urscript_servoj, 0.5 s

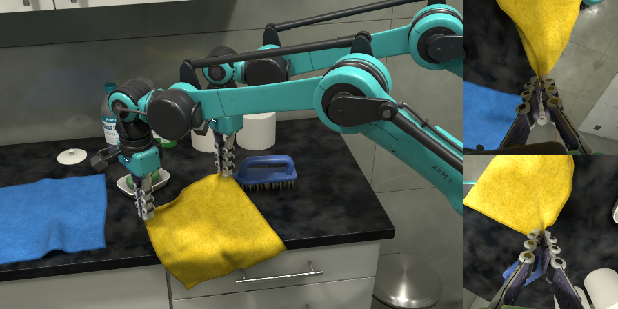R joints -23 60 106 0 90 -57, 700 105 102, 0 0 -100, 98 -18 0, 3. L joints 12 60 107 0 90 -115, 739 325 102, 0 0 -100, -97 23 0, 3. Torso joints 229. Camera -4 966 845, 52 -66 -54, -79 -61 -3
servoj([-0.3989, 1.0520, 1.8502, 0.0039, 1.5650, -0.9896]) # right
rq_move(249) # right
servoj([0.2019, 1.0397, 1.8598, -0.0038, 1.5671, -2.0041]) # left
rq_move(248) # left
set_torso([0.229])

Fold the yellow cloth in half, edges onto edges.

servoj([-0.3200, 1.1811, 1.9348, 0.0640, 1.3411, -1.0755]) # right
rq_move(255) # right
servoj([0.1302, 1.2115, 1.8991, -0.0994, 1.3570, -1.9202]) # left
rq_move(245) # left
